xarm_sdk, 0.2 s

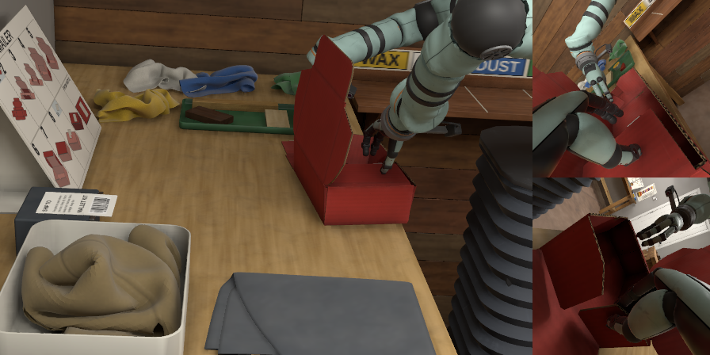R 477 -152 54, 28 28 -92, -27 94 21, 0, tips 13 33 103, 17 42 104, 3 44 105. L 383 30 96, 6 -17 -98, -30 94 -18, 46, tips 14 -25 104, 18 -83 105, 3 -83 105. Base. Camera 615 1386 645, -2 -92 -40, -100 -1 7
right.set_servo_cartesian([476.6, -152.3, 53.8, 167.3, 19.7, -168.1])
right.set_gripper_position(0)
right.move_thumb(12.6, 33.1, 103.1)
right.move_index(16.8, 42.1, 103.8)
right.move_middle(3.2, 43.9, 104.7)
left.set_servo_cartesian([382.6, 30.1, 96.0, -169.7, 0.1, -162.2])
left.set_gripper_position(482)
left.move_thumb(14.1, -24.6, 104.4)
left.move_index(17.9, -82.9, 105.3)
left.move_middle(3.4, -82.9, 105.1)
base.move(0.0, 0.0, 0.0)

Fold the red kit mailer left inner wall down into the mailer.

right.set_servo_cartesian([476.8, -152.2, 53.6, 167.2, 19.6, -168.2])
right.move_thumb(16.6, 57.4, 90.2)
right.move_index(16.4, 25.8, 94.7)
right.move_middle(4.1, 33.9, 99.3)
left.set_servo_cartesian([382.8, 29.2, 92.6, -169.8, 0.1, -162.2])
left.set_gripper_position(475)
left.move_thumb(14.1, -25.4, 104.3)
left.move_index(17.8, -82.8, 105.3)
left.move_middle(3.5, -82.7, 104.9)
base.move(-0.1, 0.0, 0.0)
